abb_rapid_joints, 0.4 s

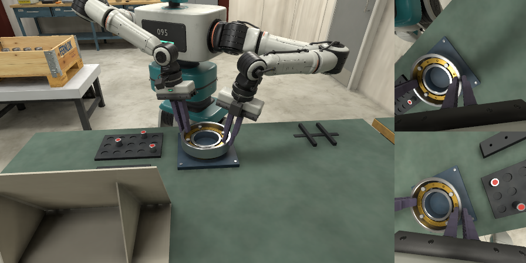R joints 114 -15 -109 97 -69 52 96, 276 178 931, -2 21 -98, 12 -97 -21, 12. L joints 115 106 -115 139 94 -87 42, 256 340 930, 2 -20 -98, -12 97 -20, 12. Torso joints 372. Base. Camera 870 637 1405, -69 -47 -55, -56 83 -2
T_ROB_R: MoveAbsJ [114.2,-14.5,-109.3,97.4,-69.1,51.6,96.3], vmax, fine, tool0;
T_ROB_R: g_MoveTo 11.8;
T_ROB_L: MoveAbsJ [115.2,105.7,-114.7,139.1,94.3,-87.2,41.7], vmax, fine, tool0;
T_ROB_L: g_MoveTo 11.8;
Set_torso [372.0];
Set_base [0.0,0.0,0.0];

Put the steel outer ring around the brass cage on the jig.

T_ROB_R: MoveAbsJ [113.9,-14.5,-110.0,98.0,-70.0,50.2,97.2], vmax, fine, tool0;
T_ROB_R: g_MoveTo 0.0;
T_ROB_L: MoveAbsJ [114.4,106.3,-115.4,139.0,93.6,-85.8,41.1], vmax, fine, tool0;
T_ROB_L: g_MoveTo 0.5;
